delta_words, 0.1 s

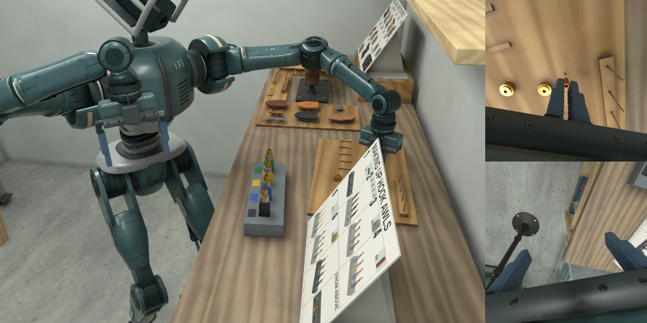R -230 450 854, 8 99 -11, 93 -4 37, 110. L 384 682 1175, 0 100 0, 77 0 -64, 7. Base. Camera 1565, -1 48 87, 100 2 0

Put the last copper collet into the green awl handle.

R right 0 L left 3 up 22 tipaway 0 close 7 B500500500
